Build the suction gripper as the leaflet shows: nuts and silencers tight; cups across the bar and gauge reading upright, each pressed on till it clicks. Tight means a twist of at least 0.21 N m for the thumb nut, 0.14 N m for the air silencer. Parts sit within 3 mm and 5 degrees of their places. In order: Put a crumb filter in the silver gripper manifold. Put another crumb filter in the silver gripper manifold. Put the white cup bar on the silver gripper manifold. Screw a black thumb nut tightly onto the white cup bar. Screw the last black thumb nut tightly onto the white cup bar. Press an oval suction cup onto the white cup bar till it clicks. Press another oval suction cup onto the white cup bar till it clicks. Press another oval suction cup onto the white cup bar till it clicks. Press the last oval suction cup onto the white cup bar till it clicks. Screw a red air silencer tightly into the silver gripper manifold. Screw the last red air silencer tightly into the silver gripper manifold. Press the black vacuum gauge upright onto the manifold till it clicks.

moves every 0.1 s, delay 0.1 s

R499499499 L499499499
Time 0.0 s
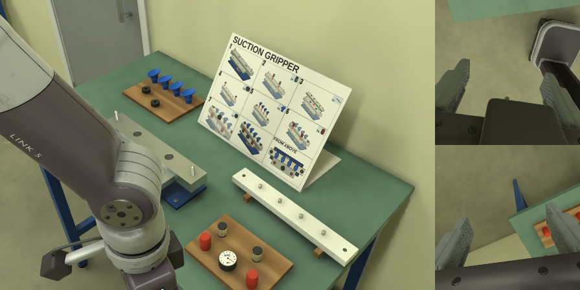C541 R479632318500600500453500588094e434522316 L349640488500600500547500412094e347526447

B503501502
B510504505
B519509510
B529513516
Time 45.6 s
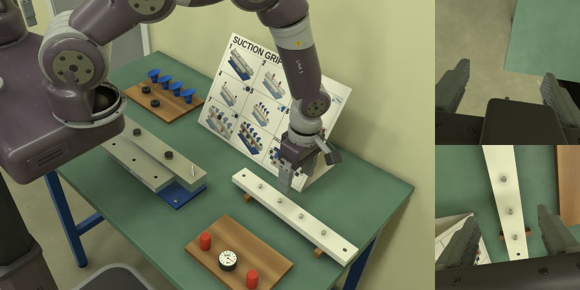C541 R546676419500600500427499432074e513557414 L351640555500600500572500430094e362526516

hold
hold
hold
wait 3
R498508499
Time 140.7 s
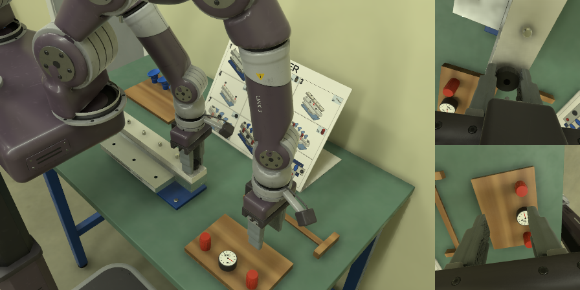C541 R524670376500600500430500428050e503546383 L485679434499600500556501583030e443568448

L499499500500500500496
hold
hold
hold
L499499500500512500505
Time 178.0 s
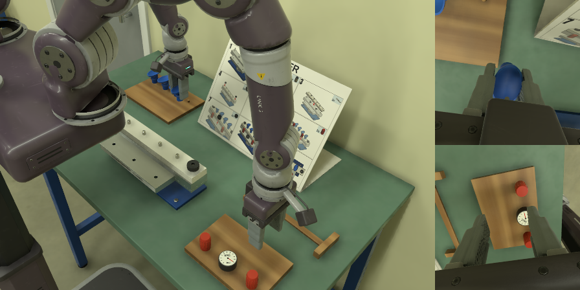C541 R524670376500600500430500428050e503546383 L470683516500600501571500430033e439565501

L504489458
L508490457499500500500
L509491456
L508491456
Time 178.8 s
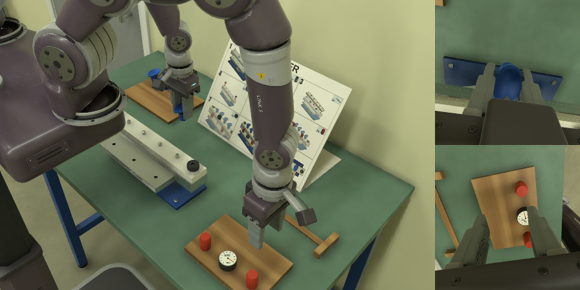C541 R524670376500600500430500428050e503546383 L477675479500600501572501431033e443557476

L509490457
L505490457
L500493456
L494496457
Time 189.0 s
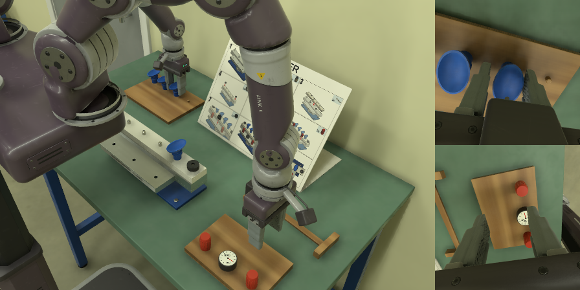C541 R524670377500600500430500428050e503546383 L464703553499600500577501436044e430594521

L498499500500501499493
hold
L499499500500500500500
L499499500500500500493
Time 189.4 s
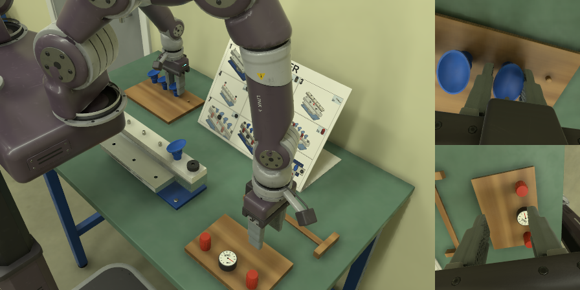C541 R524670376500600500430500428050e503546383 L464703553500600500577500436037e430594521

L499500500500500500500
L499500500500500500493
hold
hold
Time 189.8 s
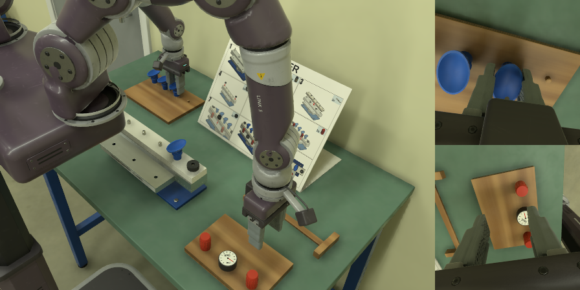C541 R524670376500600500430500428050e503546383 L464703553500600500577500436033e430594521

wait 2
L498490499
L498480498
L500473490
L501472478
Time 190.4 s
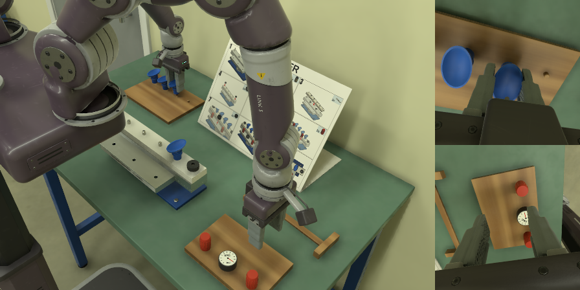C541 R524670377500600500430500428050e503546383 L464699553500600501577500436033e430589521

L503477465500502500500
L504483455499503501500
L503485452499502501500
L503485453499502500500
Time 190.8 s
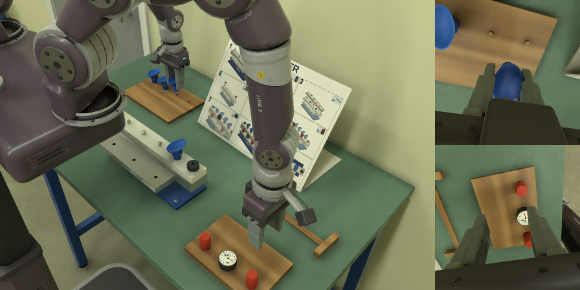C541 R524670376500600500430500428050e503546383 L466690539500600501575501434033e433575514

L504486454499503500500
L504486454499503500500
L504486453499502500500
L503487452499502500500
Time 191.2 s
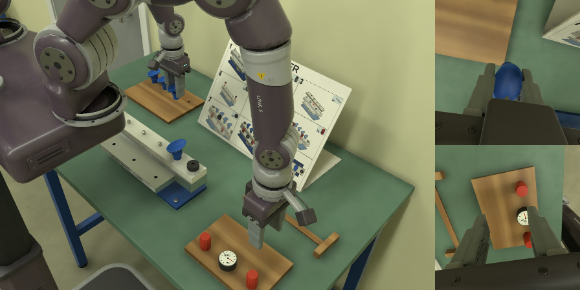C541 R524670377500600500430500428050e503546383 L468684519500600501573501432033e437566503

L502487452
L502486452
L502486452
L502488452
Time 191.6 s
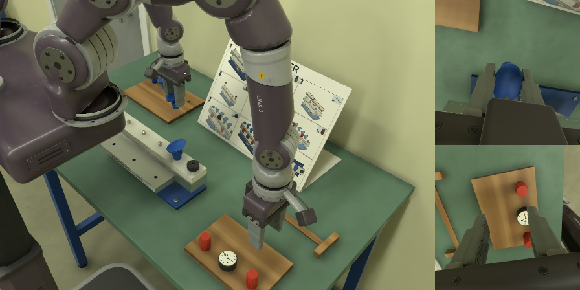C541 R524670376500600500430500428050e503546383 L469678499500600501572501430033e439558489

L501488453
L499488454
L494490454
L489494454
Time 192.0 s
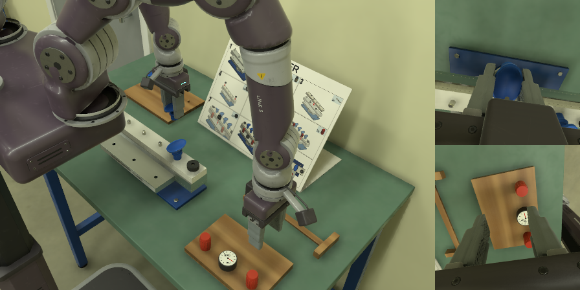C541 R524670376500600500430500428050e503546383 L470673479500600501572501430033e439553476

L486498459
L486500465
L488501473
L491501481
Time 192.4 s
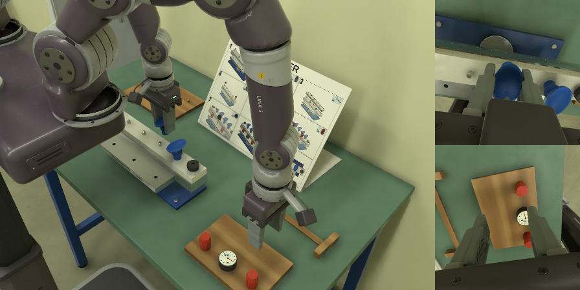C541 R524670376500600500430500428050e503546383 L465672461500600501572500430033e437550464

L495500490
hold
hold
L499500500
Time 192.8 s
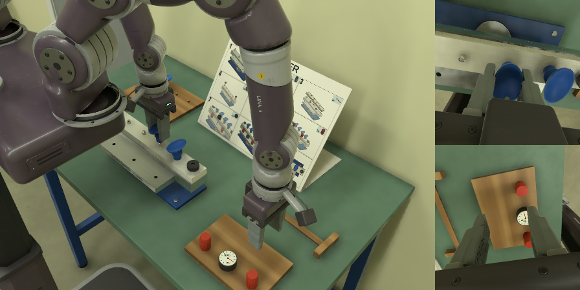C541 R524670376500600500430500428050e503546383 L463672456500600500572500430033e436550460

hold
hold
L499500499
L498501498
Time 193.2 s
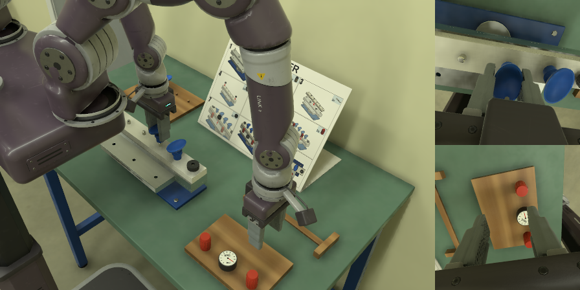C541 R524670376500600500430500428050e503546383 L463672456500600500572500430033e436550460

L498501498
L498502499
hold
hold
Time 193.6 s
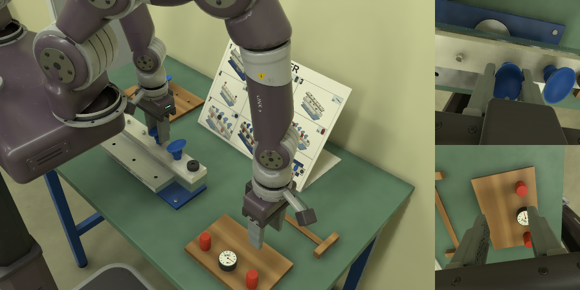C541 R524670376500600500430500428050e503546383 L463673455500600500572500430033e437551460

hold
L498500501
hold
L499501501
L499502501
L498502500
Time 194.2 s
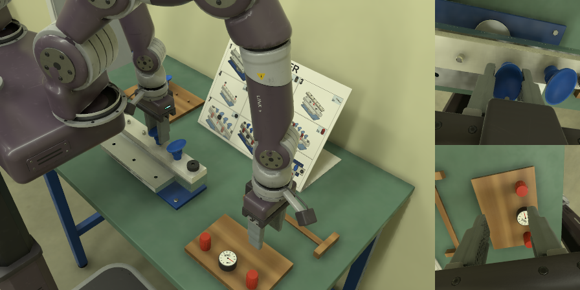C541 R524670376500600500430500428050e503546383 L463674456500600500572500430033e437551460

L498503500
hold
hold
hold
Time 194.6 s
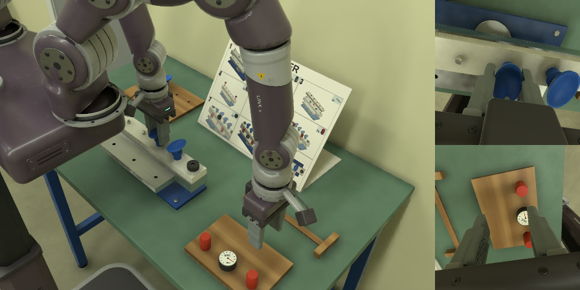C541 R524670376500600500430500428050e503546383 L463675456500600500572500430033e437552460

L499501500500499500500
L499503500
L499504500
L499504500
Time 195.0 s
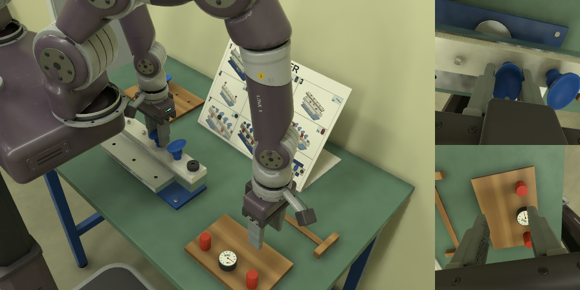C541 R524670376500600500430500428050e503546383 L463676456500600500572500431033e438553460

L499504500
L499504500
hold
hold
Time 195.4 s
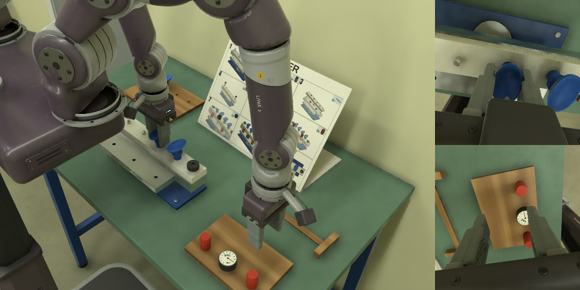C541 R524670376500600500430500428050e503546383 L463676456500600501572501431033e438554460

L499502500
L499500501
L498497501
L498495500
hold
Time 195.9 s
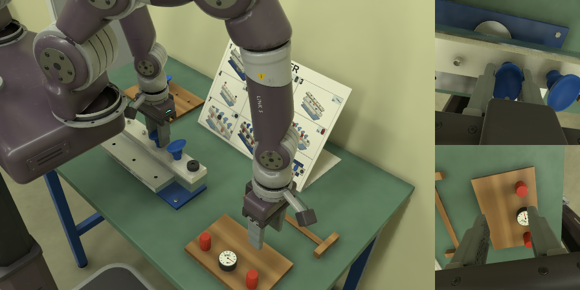C541 R524670376500600500430500428050e503546383 L463676456500600501572501431033e437553460

hold
hold
hold
L499497500
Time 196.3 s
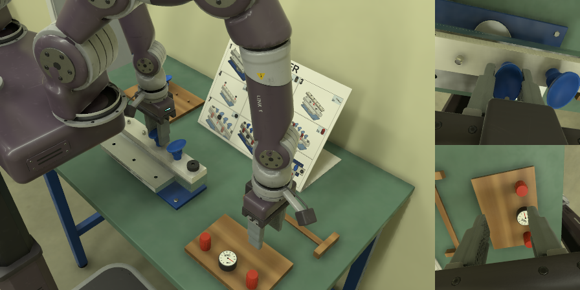C541 R524670376500600500430500428050e503546383 L462675456500600500572500431033e437553460

L499494500
L498492500
L498493500
L499496500
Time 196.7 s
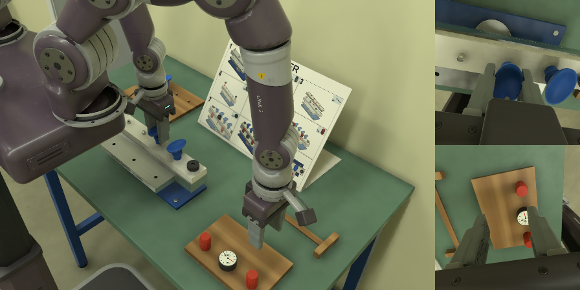C541 R524670376500600500430500428050e503546383 L462673456500600500572500431033e436550460

hold
L500501500
L499503500
L499505500
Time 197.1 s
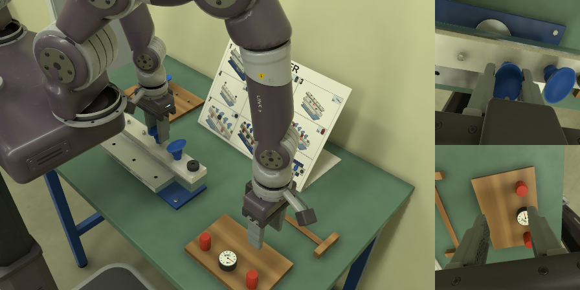C541 R524670376500600500430500428050e503546383 L463673456500600500572500431033e437551460

L499505500
L498504501
L498506500
L499505500
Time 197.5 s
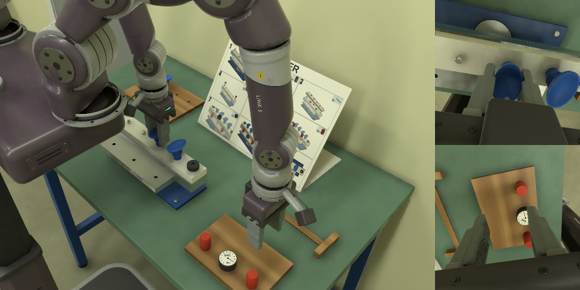C541 R524670376500600500430500428050e503546383 L462675456500600500572500431033e437552460

L499505501
L499504501
L499504500
L499505500
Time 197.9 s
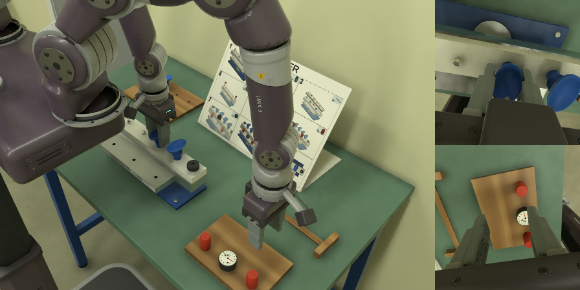C541 R524670376500600500430500428050e503546383 L463676456500600501572501431033e438554460

hold
hold
L499503500
L499501500
L499500500
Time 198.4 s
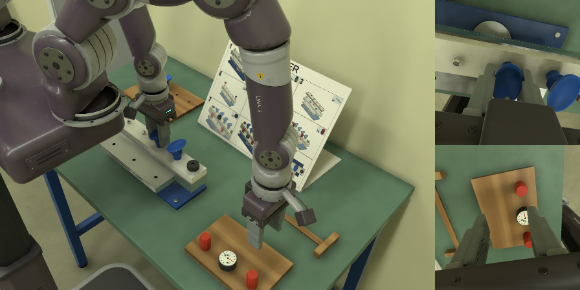C541 R524670376500600500430500428050e503546383 L463676456500600501572501431033e438554460

L499499500
L499498500
hold
hold
L499497500
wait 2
L499498500500500500515
